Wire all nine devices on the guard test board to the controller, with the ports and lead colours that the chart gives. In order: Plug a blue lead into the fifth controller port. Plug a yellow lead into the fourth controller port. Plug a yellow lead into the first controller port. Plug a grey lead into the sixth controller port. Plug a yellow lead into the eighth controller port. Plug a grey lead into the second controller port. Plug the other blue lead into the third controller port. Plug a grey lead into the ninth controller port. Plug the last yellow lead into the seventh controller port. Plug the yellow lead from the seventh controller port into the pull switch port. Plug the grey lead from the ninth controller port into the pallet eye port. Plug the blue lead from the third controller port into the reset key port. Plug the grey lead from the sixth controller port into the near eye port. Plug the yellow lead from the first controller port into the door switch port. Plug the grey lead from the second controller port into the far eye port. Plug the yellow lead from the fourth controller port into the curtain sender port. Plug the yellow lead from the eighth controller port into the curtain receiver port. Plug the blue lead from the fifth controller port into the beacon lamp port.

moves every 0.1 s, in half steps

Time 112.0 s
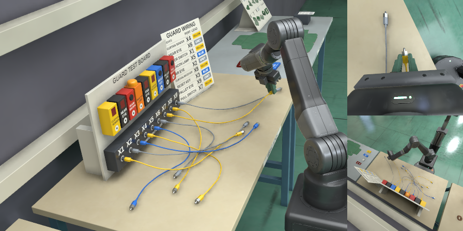C528 R596717694528593525567500425016e586617599

R454448486500464500500
R450452485500464500500
R449454483500464500500
R447458482500464502500
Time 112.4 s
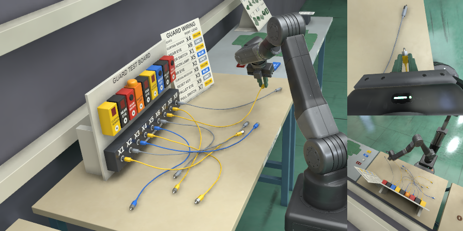C528 R583706690519593532586500449016e584611591

R445460482500466502500
R443462481500464500500
R441464481500464500500
R441464481500464500500
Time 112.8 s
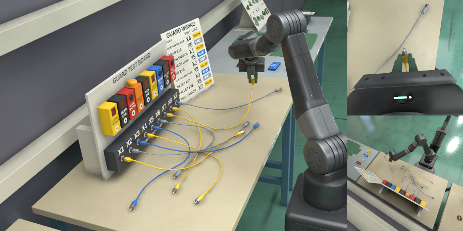C528 R570698687510593536597500475016e583606584

R440466483500464500500
R438466482500464502500
R439470480500466502500
R437470480500466500500
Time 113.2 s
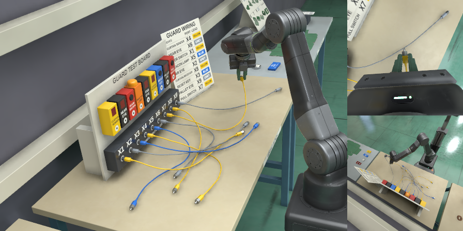C528 R557691683499593537600500502016e581604579

R437470480500464500500
R436472482500464500500
R436474482500464500500
R434474482500464502500
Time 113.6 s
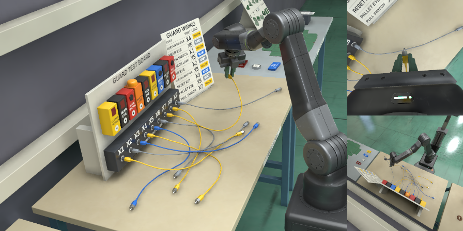C528 R544686680491593536597499526016e578603576

R434476482500464502500
R434476484500464500500
R434478486500464500500
R434480486500464502500
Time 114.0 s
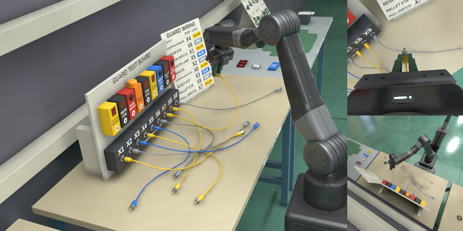C528 R527681676480593531584500554016e575604575

R433482487500464502500
R431482487500464500500
R431486489500464500500
R432488491502464500500
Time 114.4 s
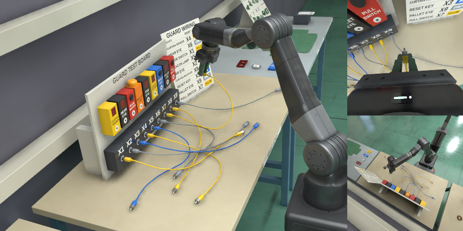C528 R512678674472593524566500575016e570607577

R431490495502464502500
R433494498500466502500
R438506503500470500500
R443512508500476500500
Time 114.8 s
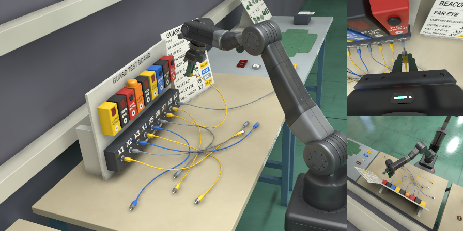C528 R497678675467593517546500589016e562613583

R459512509
R476510507500496502500
R489504502
R496502499
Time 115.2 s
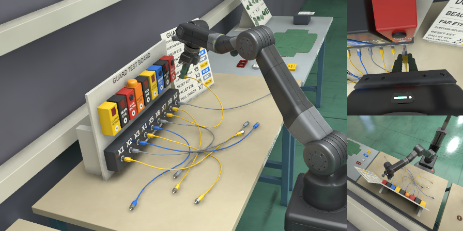C528 R492681677466593515542501591016e558618587

hold
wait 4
R503496497
hold
hold
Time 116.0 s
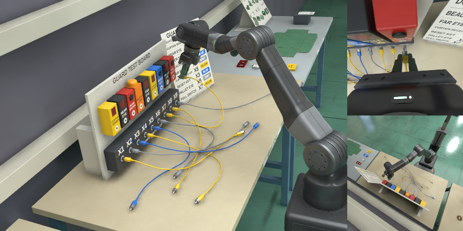C528 R492681676466593515542501591016e558618586

hold
R487498501503500503500
R477498503505500505500
R477498503503500505500
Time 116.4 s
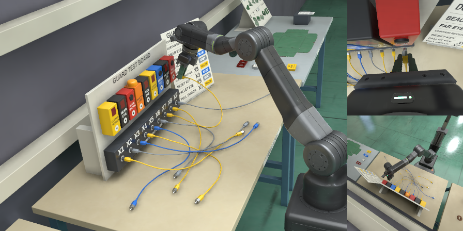C528 R489681677464592517542500591016e557619587

R483498504
R485498505
R487498505
R484496507
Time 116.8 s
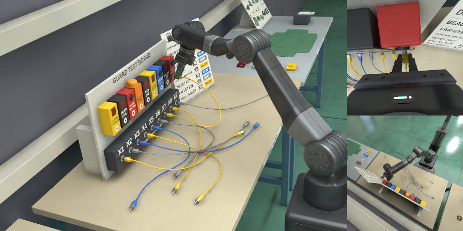C528 R487681678464592516542500591016e555622588

R482496506
R482496506
hold
hold
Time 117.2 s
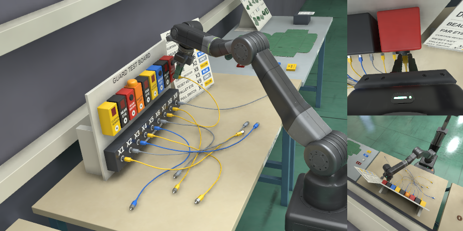C528 R486681679465592516542500591016e553624589

R498498500
R503498497
R505498495
hold
